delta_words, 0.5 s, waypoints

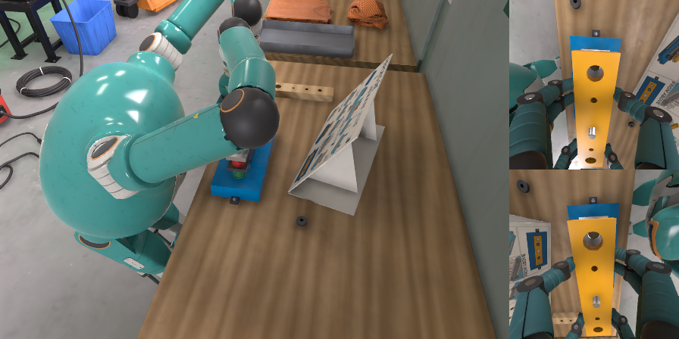R -45 577 743, 0 100 0, -98 0 18, 47, tips 0 -32 145, 12 32 146, -12 32 146. L -22 576 874, 0 100 1, 98 0 -19, 47, tips 0 32 145, 12 -32 146, -12 -32 147. Base. Camera 784, -1 71 70, 100 1 0

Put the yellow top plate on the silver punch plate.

R left 2 down 20 close 15t500533487i500472492m500472492 L left 2 down 20 tipaway 0 close 15t500467487i500528492m500528492 B500500500
